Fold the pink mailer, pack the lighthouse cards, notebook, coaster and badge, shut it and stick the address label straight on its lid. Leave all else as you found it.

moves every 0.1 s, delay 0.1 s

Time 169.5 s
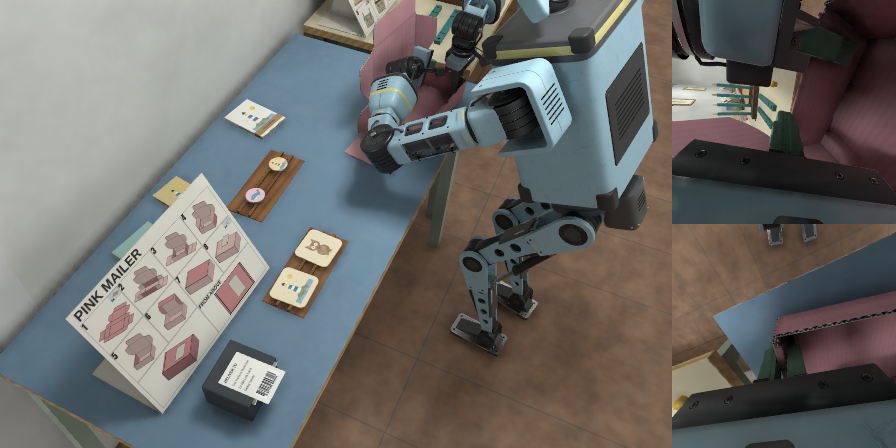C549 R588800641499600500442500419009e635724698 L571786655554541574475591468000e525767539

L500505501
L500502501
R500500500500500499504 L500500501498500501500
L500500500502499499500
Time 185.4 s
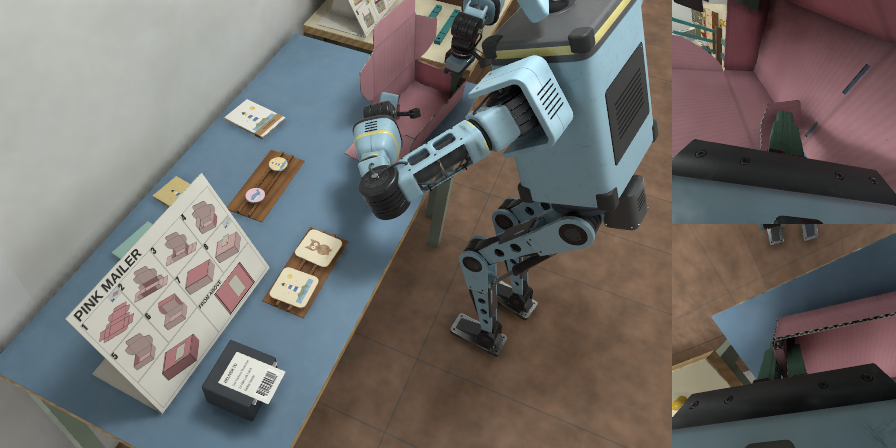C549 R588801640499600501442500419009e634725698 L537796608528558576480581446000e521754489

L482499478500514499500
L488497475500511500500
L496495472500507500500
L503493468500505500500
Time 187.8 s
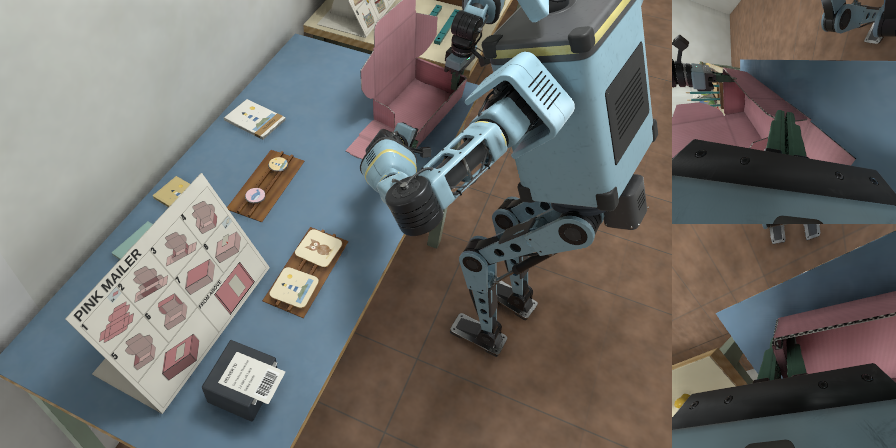C549 R588801643500600501442501419009e636724699 L549793571546557568465582454001e533734462

L494514511498501499500
L494515514498501498500
L495516517497501498500
L496515519
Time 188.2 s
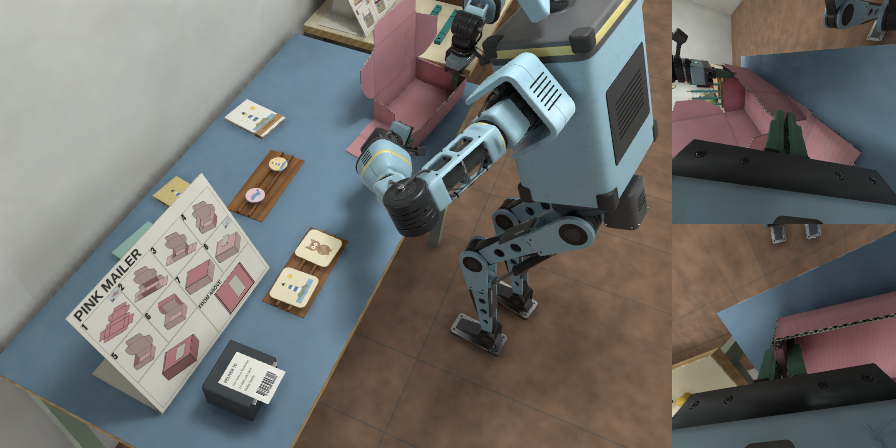C549 R588800642500600502442502419009e636724699 L546793574546556568466583455004e532737464

L498513519
L501513519
L502513520
L505512520
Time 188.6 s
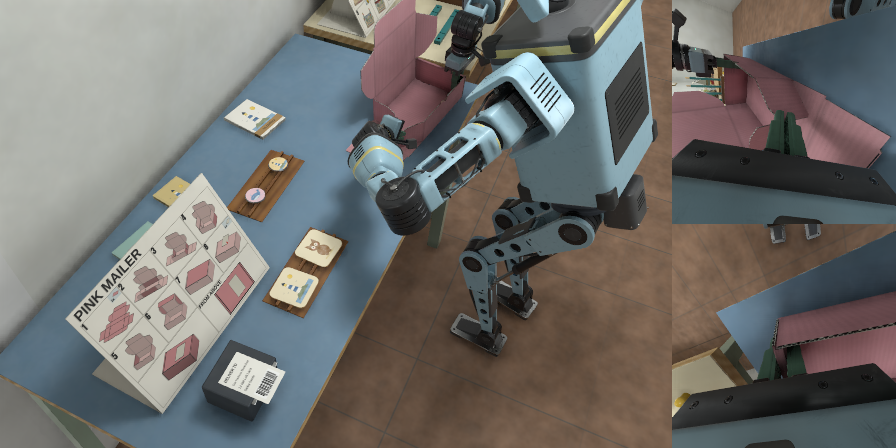C549 R588800643500600501442501419009e636724699 L541793581546556569466583455003e529743470

L508512519
L511511517496503498500
L509509517
L505500518499502500500
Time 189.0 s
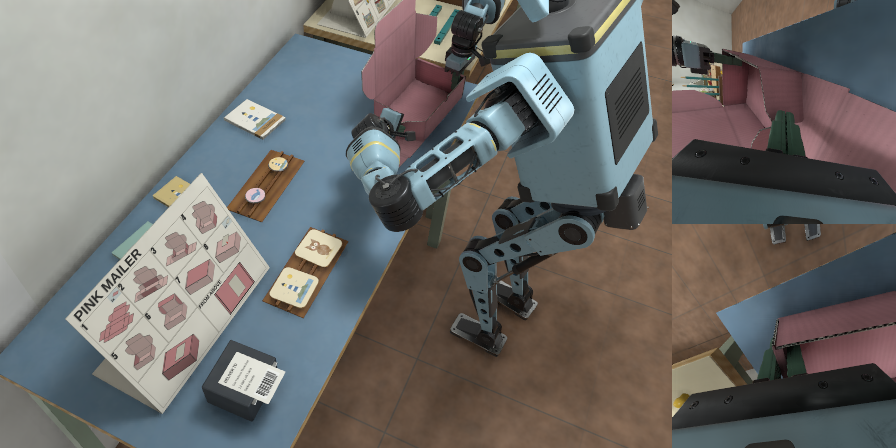C549 R588801642500600501442501418009e636724699 L543796589548557567467582454000e526750478

L507500517e493505517
L510500516500502500500
L511500515500503500500
L513501513500503500500
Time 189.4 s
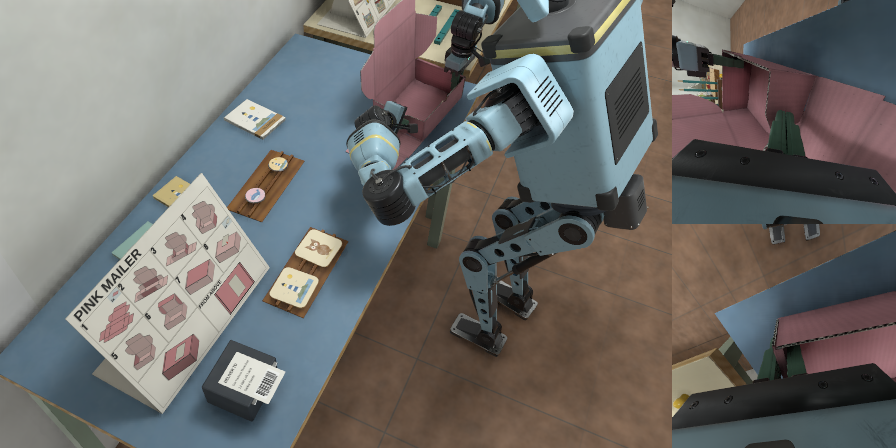C549 R588801642500600501442501419009e636724699 L546796597550557565466582454000e523753485

L514501511500503500500
L517501508500504500500
L518501506500504500500
L519502504500503500500
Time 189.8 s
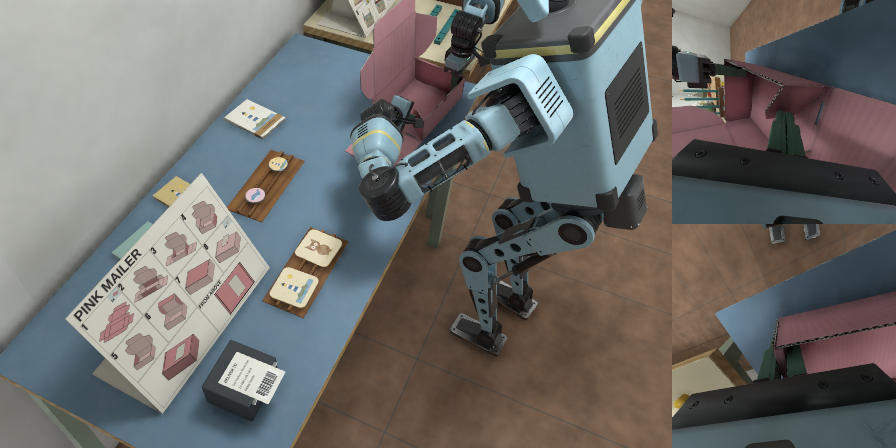C549 R588801642500600501442501419009e636724699 L552796602553558562463582456000e522756491

L519501502500503500500
L512501500
hold
hold
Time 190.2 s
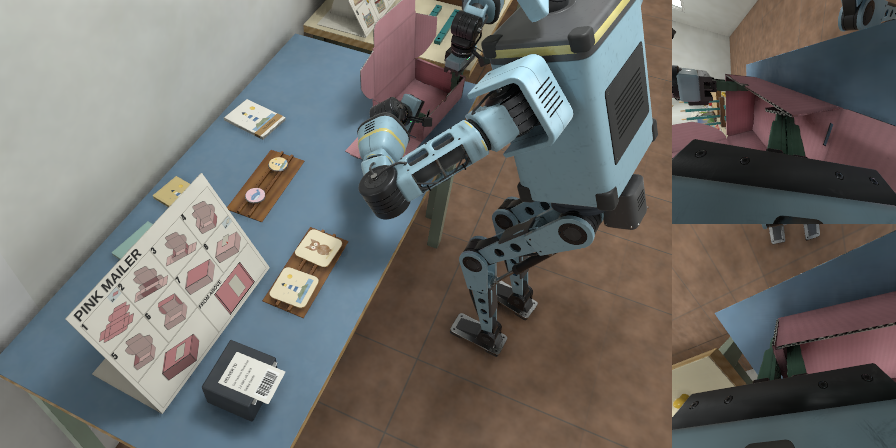C549 R588801642500600501442501419009e636724699 L559796603555558560461582457000e522758493

hold
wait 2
L500500499
hold
L501500499
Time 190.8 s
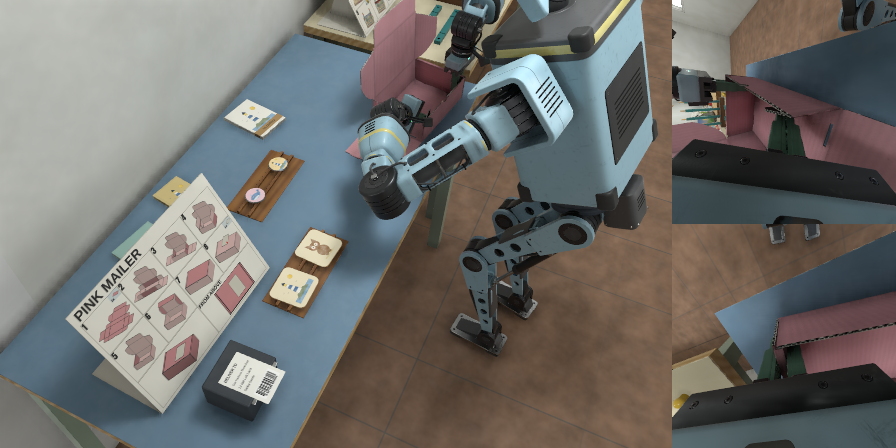C549 R588801642500600501442501419009e636724699 L559796602555558560461582457000e522758493

hold
hold
hold
L489499503500498500500
L478499504500495500500
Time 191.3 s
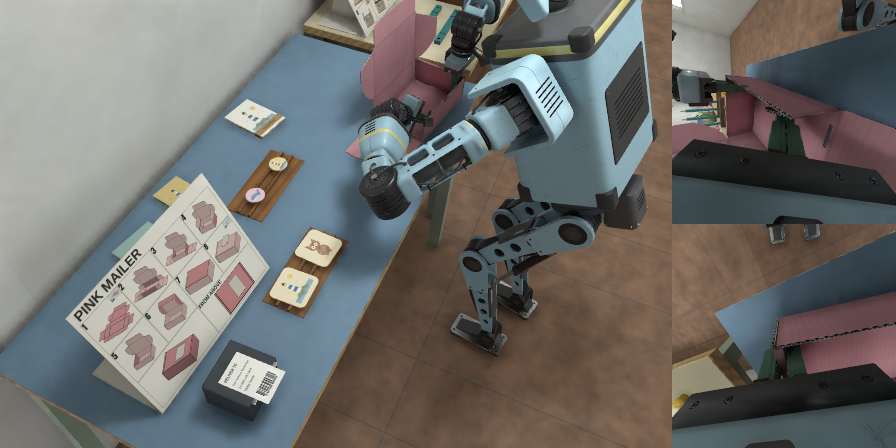C549 R588801642500600501442501419009e636724699 L559796602555558560461582457000e522758493

L474499498500494500500
L474500489500494500500
L478500482500495500500
L483499479500496500500
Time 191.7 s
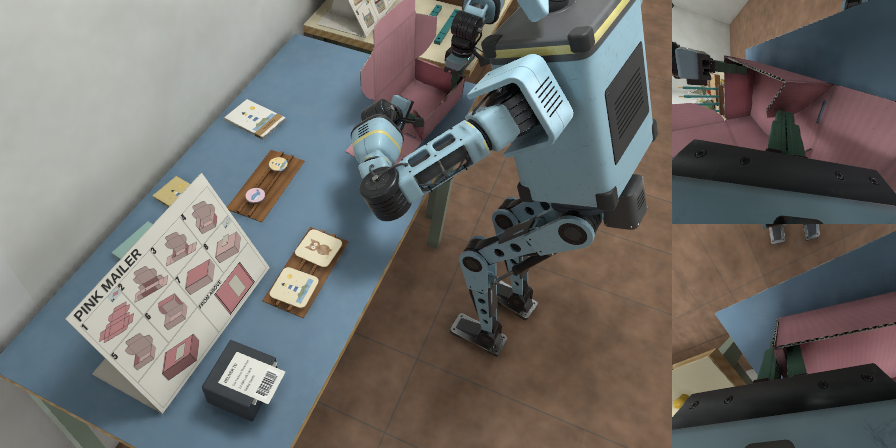C549 R588801642500600501442501419009e636724699 L549796601551558564465582454000e522756489

L486498478499498501500
L486496478498499502500e503483483
L486493478497499503500
L485491478496500503500
